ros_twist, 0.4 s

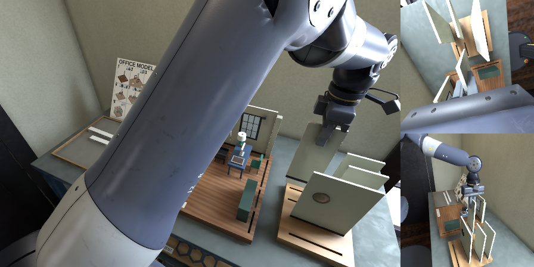R 553 -297 300, 0 0 -100, -100 4 0, 5. Base. Camera 62 -156 660, 71 28 -65, 37 -93 1

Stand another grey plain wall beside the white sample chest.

twist: {linear: {x: 0.001, y: 0.177, z: 0.058}, angular: {x: 0.00, y: 0.00, z: 0.00}}
gripper: {position: 0.000}
cmd_vel: {linear: {x: 0.000, y: 0.000}, angular: {z: 0.000}}
